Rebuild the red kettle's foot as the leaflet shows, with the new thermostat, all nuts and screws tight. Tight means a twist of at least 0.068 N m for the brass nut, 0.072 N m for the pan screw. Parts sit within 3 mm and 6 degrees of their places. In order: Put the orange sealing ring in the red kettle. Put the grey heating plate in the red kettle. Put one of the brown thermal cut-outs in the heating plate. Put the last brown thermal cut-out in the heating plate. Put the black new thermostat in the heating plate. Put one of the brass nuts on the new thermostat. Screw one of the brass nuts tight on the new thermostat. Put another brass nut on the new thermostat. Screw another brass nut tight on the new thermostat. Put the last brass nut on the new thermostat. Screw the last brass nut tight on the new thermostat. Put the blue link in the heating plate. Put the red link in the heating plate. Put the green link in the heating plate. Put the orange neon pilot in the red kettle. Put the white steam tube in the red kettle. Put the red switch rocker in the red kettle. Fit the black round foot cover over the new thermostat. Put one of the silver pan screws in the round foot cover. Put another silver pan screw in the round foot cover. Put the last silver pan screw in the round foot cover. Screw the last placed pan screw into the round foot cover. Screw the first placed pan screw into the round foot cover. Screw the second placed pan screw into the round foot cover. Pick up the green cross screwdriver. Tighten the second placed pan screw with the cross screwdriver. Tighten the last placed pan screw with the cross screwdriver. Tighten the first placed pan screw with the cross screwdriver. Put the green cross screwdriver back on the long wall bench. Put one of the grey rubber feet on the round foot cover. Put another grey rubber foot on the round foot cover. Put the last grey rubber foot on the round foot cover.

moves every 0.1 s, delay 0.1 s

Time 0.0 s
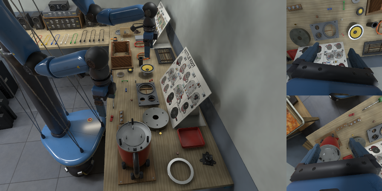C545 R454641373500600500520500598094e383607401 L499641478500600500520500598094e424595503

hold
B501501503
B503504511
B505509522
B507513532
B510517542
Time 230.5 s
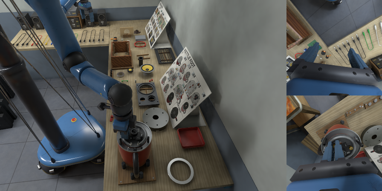C545 R473660350500600500531500595010e419610408 L381646608500600500420500560094e338612545

R500500502500532500500
hold
R500500500500502500500
hold
R500500500500504500500
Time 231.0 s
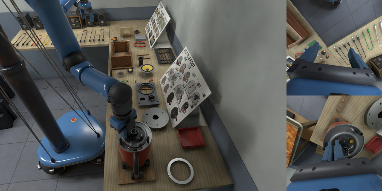C545 R473660351500600500564500576009e419611409 L381646608500600500420500560094e338612545

R501500501500524500500
R502500501500541500500
R502500501500530500500
hold
hold
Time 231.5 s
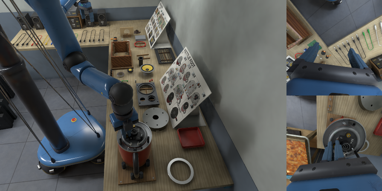C545 R474660351500600500590500544010e419611409 L381646608500600500420500560094e338612545

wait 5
R501501500500500500514
hold
R501494501
R501481500
R500476499
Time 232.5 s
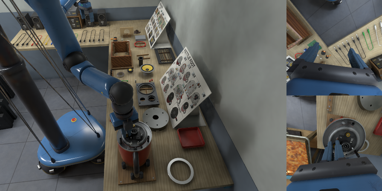C545 R474658351499600500590500543018e419611409 L381646607500600500420500560094e338612545

R500487500500500500489
R499497501
hold
hold
hold
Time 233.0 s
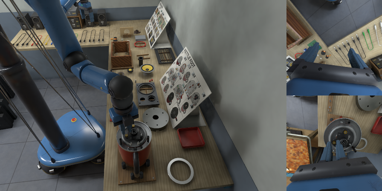C545 R474653351500600500590500543013e420610408 L381646608500600500420500560094e338612545

hold
hold
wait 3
R499500499
hold
hold
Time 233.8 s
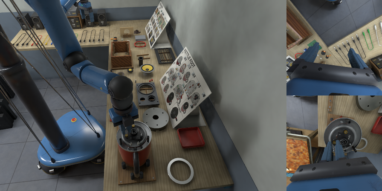C545 R474653351500600500590500543013e420610408 L381646608500600500420500560094e338612545

hold
R500498500
R500496500
hold
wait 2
B502499502
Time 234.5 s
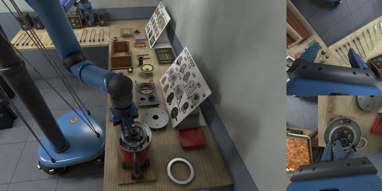C545 R474652351500600500590500543013e420610408 L381646608500600500420500560094e338612545

B507497509
B515494519
R502500502500500500500 B523492528
B529490535
B532488539
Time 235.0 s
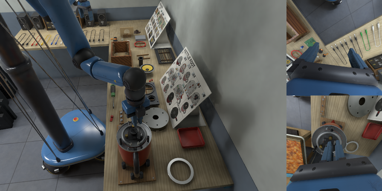C545 R488652363500600500587500549013e429610415 L378646613500600500416500555094e340612547

B534488541
B534488542
B531489539
B526490534
B521492527
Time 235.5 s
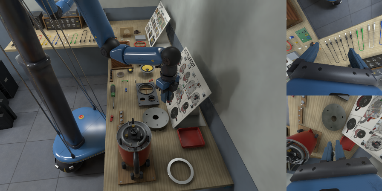C545 R519652396500600500578500562013e452610437 L372646626500600500409500541094e344612554

B515495519
B507498508
hold
R498499497
hold
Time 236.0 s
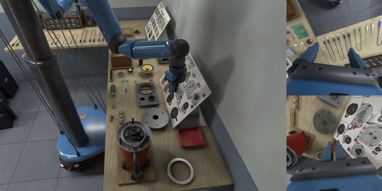C545 R527652407500600500575500566013e460610447 L370646630500600500407500537094e345612557

hold
hold
hold
hold
hold
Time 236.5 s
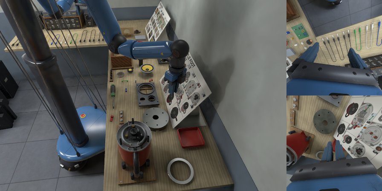C545 R527652407500600500575500566013e460610447 L370646630500600500407500537094e345612557

hold
R508496520500494500509
R517493542500487500500
R520492551500485500500
R521492552500485500500
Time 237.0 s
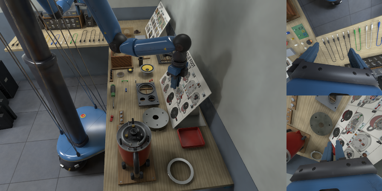C545 R531650418500600500567500575014e461610450 L369646629500600500407500537094e345612557

R519492552500485500500
R518491551501485500500
R516491551501485500500
R515492551501486500500
R514492552500486500500
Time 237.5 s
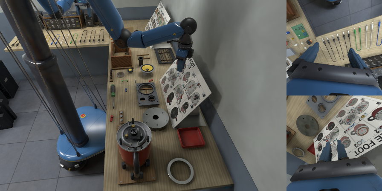C545 R542646447500600500542500591022e466609459 L370646629500600500407500537094e345612557

R513492554500485500500
R512492554501486500500
R511492553501486500500
R510492553501485500500
R510492553501485499500
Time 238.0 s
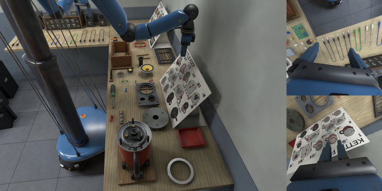C545 R549641477499600500516500599022e472606470 L370646629500600500407500537094e345612557

R507493553500486499500
R505496553500486500500
R503499551501485500500
R500505547501485500500
R499523535500489500500
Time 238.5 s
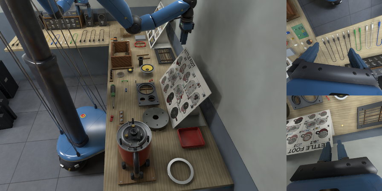C545 R552640506500600500487500599022e478601482 L370646629500600500407500537094e345612557

R498540522500494500500
R498549515501496500500
R499552513501496499500
R499550511501496499500
R499544508
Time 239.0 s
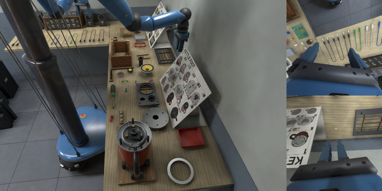C545 R551663518500600500475500597022e477601488 L370646629500600500407500537094e345612557

R500526504500499499500
hold
R500500499
hold
hold
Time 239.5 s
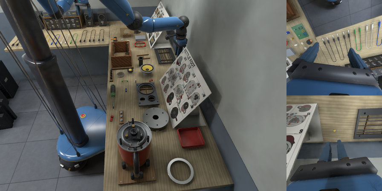C545 R551673520500600500473500596022e478599489 L370646629500600500407500537094e345612557

hold
hold
hold
hold
R500502499 L500501500
R500507499e501506500 L500507500e500507500
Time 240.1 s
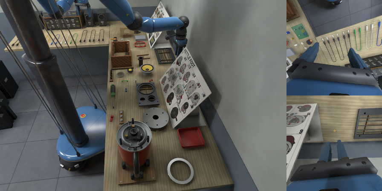C545 R551673519500600500474500596022e478599489 L370646629500600500407500537094e345612557

R500513500e501515500 L500514499e500515500
R500520500e501519500 L500520500e500520499
R501525501e502518501 L500525501e499520499
R501523500e502518500 L500523500e500520499
R500519500e501519500 L500519500e500520500
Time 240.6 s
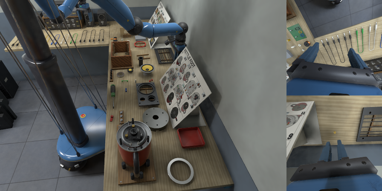C545 R551683519500600500474500596022e479606489 L370657629500600500407500537094e345619557

R499517500e500520500 L500518500e500520500
R499519500e500520500 L499519500e500520500
R500519500e500520500 L499518500e500520500
R500519500e501520500 L500519500e500520500
R500519500e501519500 L500519500e500520500
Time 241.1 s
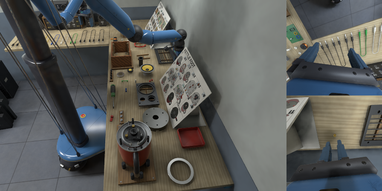C545 R551694519500600500474500596022e479617489 L370667629500600500407500537094e345630557

R500518500e500519500 L500518500e500519500
R500513499e499520499 L500513499e501519501
Re499513499 Le501512502
R500500500 L500500500
hold
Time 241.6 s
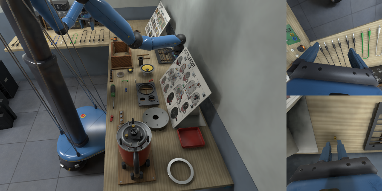C545 R551701519500600500474500596022e478628489 L370674629500600500407500537094e345640557

hold
hold
R500507500500507501500
R500513501500515501500
R500515501500517500500
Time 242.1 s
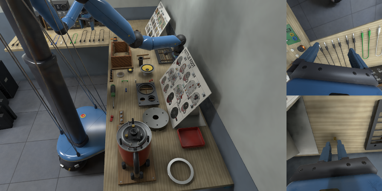C545 R551703519499600500481500598022e479627489 L370674629500600500407500537094e345640557

R500515501500516500500
R500513500500510500500
R500510500
R499506500
hold
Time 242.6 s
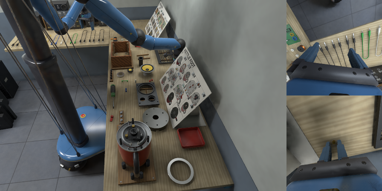C545 R551710520499600500500500600022e482624491 L370674629500600500407500537094e345640557

hold
R500500499500500500478
hold
hold
hold
hold
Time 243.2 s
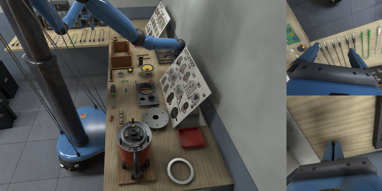C545 R551710520499600500500500600009e482624491 L370674629500600500407500537094e345640557

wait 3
R500498500 L500498500
R500493500e499495499 L500493500e500493500
R499485500e499486499 L500485500e500485500
R499478500e498481499 L499479500e500480500
R499474500e497482499 L499474499e500479501
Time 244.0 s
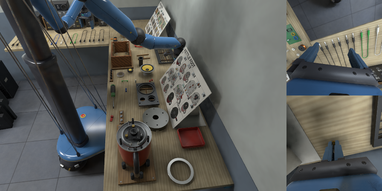C545 R551707520499600500500500600009e482621491 L370671629500600500407500537094e345636557

R500477500e498482499 L500476499e500480501
R500481500e500481499 L500480500e500481500
R500481500e500481500 L500482500e500481500
R500481500e500481499 L500482500e500480500
R500480500e500481499 L500481500e500480500
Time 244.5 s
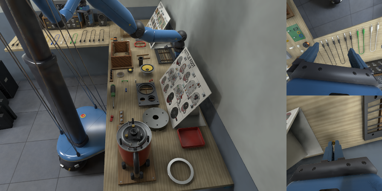C545 R551694520499600500500500600009e481611491 L370658629500600500407500537094e345625558

R500480500e500481500 L500481500e500481500
R500481499e500481500 L500481500e500481500
R500483500e500480500 L500482500e500481499
R500486500e502478501 L500486500e499481498
R500493500e502484501 L500493499e499488498
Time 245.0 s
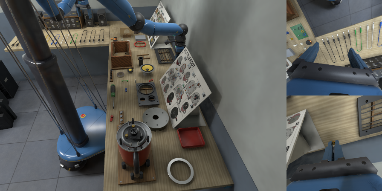C545 R551684520499600500500500600009e481600491 L370648629500600500407500537094e345615558

hold
L500500500
hold
hold
R500479498500499500500
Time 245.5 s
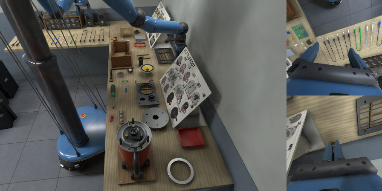C545 R551682520499600500500500600009e482596491 L370646629500600500407500537094e345612557

R500458495500498500500
R500449491500496500500
R500447489500495500500
R500447487500495501500
R501449486500494501500
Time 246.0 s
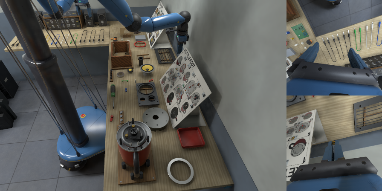C545 R551662516500600500494500600009e477601487 L370646629500600500407500537094e345612557

R502454479500491501500 L500500500
R502462470500488500500
R501478460500483500500
R501492451499479501500
R501499446499477500500
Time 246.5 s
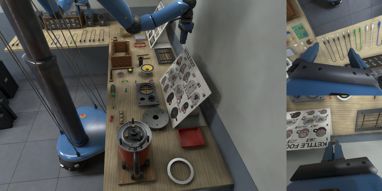C545 R552640503500600501474499597009e477602482 L370646630500600500407500537094e345612557

R500501445500477500500
R498501445500478500500
R497501445499478500500
R496504446499477500500
R496506447500477500500
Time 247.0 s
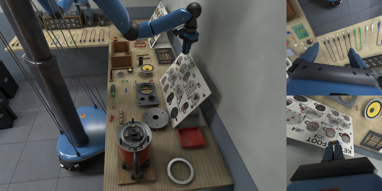C545 R551640472500600501436499577009e475605469 L370646629500600500407500537094e345612557

R495508446500478500500
R494509446499478500500
R493510447499478500500
R492510447500478499500
R491510448500477499500
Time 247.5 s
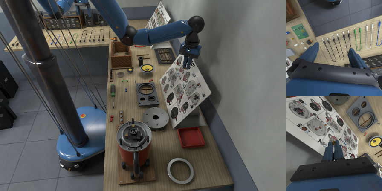C545 R548645443499600500410499543009e473606458 L370646629500600500407500537094e345612557

R490511448499477500500
R491510448499477500500
R491509453500479500500
R494506472499487500500
R499501491
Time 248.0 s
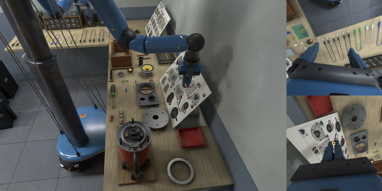C545 R543651414499600501400499501009e472604446 L370646629500600500407500537094e345612557

R500499500
hold
hold
hold
B497501496
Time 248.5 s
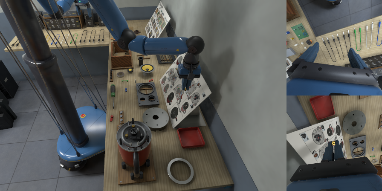C545 R543651412499600500400499497009e471604446 L370646630500600500407500537094e345612557

B486506483
B472513467
R496498497501500499500 B461518454
B455521446
B453522444
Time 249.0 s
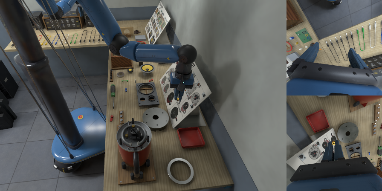C545 R527652391499600499400499507009e458604430 L375647623499600499411500545094e343612553

B458520450
B468516460
B481509475
hold
R506502503
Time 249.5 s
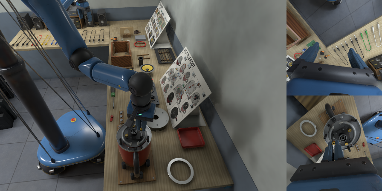C545 R489651352501600501403500523009e430604404 L377645607501600500420500560094e336612544

hold
hold
hold
hold
hold
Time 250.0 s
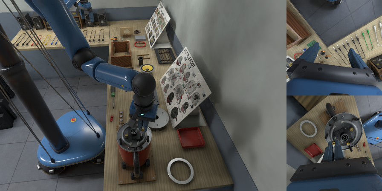C545 R491652353499600500403499523009e430604404 L380646608500600500420500560094e337612545

hold
hold
hold
R502506501
R501511501
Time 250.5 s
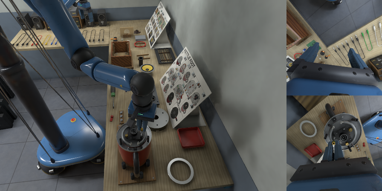C545 R491651353499600500403500523009e430604404 L379646608500600500420500560094e337612544

R500508501500500499500
hold
hold
hold
hold
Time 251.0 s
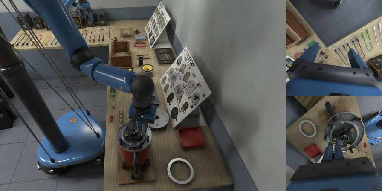C545 R491655354500600500403500523009e430604405 L379646608500600500420500560094e337612544

R498501499
R496502499
R497503499
R499504500
R500504501
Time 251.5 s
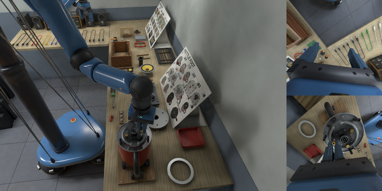C545 R490656353500600500403500523009e429605405 L379646608500600500420500560094e337612544

R500505501
R500505500
R500504500
R500504499
R500504500
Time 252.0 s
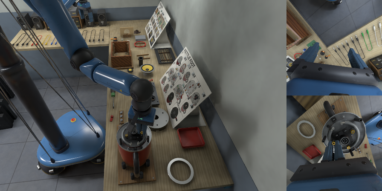C545 R490658354500600500403500523009e429605405 L379646608500600500420500560094e337612544

hold
hold
hold
hold
R500502500
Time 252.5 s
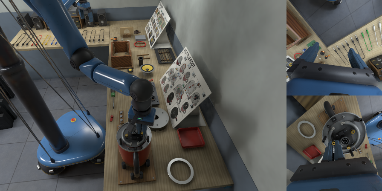C545 R490658354500600500403500523009e429605405 L379646608500600500420500560094e337612544

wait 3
R499502500
R499503500
hold
hold
R500503500
R501502500
hold
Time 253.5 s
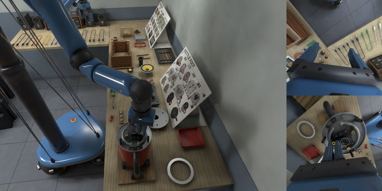C545 R490659353500600500403500523009e429605405 L379646608500600500420500560094e337612544

hold
hold
R502500500500523500500
R503500499500546500500
R503500498500553500500
R503500498500555500500
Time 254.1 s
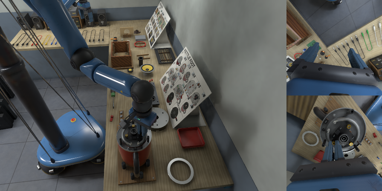C545 R491659353500600500423500563009e430605405 L379646608500600500420500560094e337612544

R502500497500555500500
R502500497501554500500
R501500497500554500500
R500500497500555500500
R499500497500555499500
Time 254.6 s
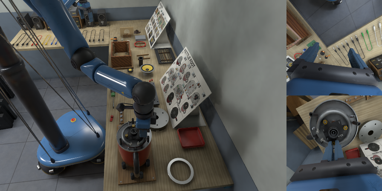C545 R491659351499600500516500599009e431603403 L379646608500600500420500560094e337612544

R499500498500551500515
R500500499500531500504
hold
R500500501500501500500
R499501500500500500500
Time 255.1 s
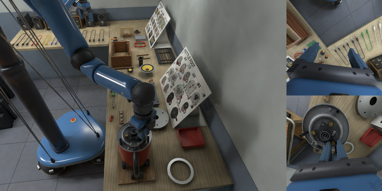C545 R491659351500600500569500573014e431603403 L379646608500600500420500560094e337612544

hold
R500500500500496500500
R500497502500477500500
R500496503500456500500
R500497503500447500500
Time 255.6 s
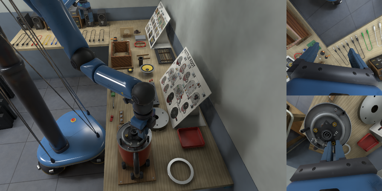C545 R491659351500600500549500587013e431603403 L379646608500600500420500560094e337612544

R500499503500446500500
R501501503500445500500
R501503504500445500500
R501502505500446500500
R500500504500446500500
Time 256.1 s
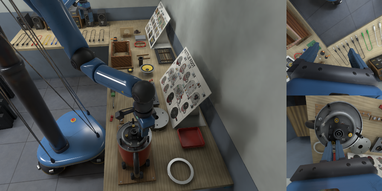C545 R491659353500600500449500586013e430604404 L379646608500600500420500560094e337612544

R497500502500445500500
R495500499500449500500
R496500498500469500500
hold
hold
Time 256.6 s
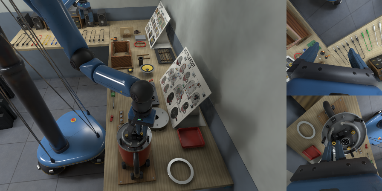C545 R490659353500600500403500523013e429605405 L379646608500600500420500560094e337612544

hold
R500499500500490500500
R499499500501482500487
R499499500501487500500
hold
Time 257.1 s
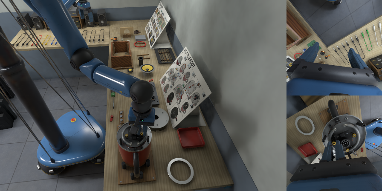C545 R490659353500600501400500507013e429605405 L379646608500600500420500560094e337612544

R500500500
hold
hold
R501500500500504500500
R502500499500521500500
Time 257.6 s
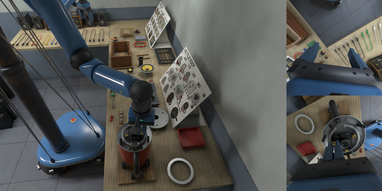C545 R490659353500600501400500507009e429605405 L379646608500600500420500560094e337612544

R503501499499539500500
R503501499499548500500
R503501498500549500500
R502500498500549500500
R502500498500549500500
